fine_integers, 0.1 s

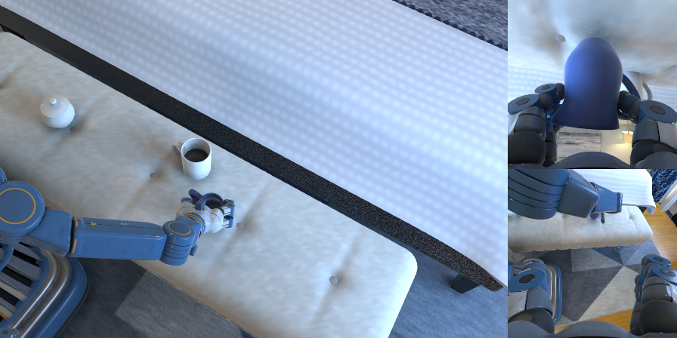R 410 -34 793, 23 76 -61, 97 -20 12, 115, tips 0 -72 116, 15 70 117, -15 70 117. L 554 436 536, -9 75 -65, -97 -22 -13, 53, tips 0 38 115, 16 -40 117, -15 -35 117. Camera 848 -15 1667, -20 46 -87, 86 51 7
40957,-3379,79305,-18528,-16135,-10283,11460,0,-7164,11575,1529,7044,11743,-1529,7044,11743,55354,43639,53606,-19293,14442,7639,5295,0,3812,11529,1594,-3970,11734,-1534,-3517,11685

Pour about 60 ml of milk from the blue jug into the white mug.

40927,-3394,79340,-18522,-16141,-10294,11460,0,-7162,11576,1532,7043,11744,-1532,7043,11744,55214,43449,53482,-19451,14295,7682,3836,0,1991,10937,1432,-2070,11234,-1525,-2340,11358
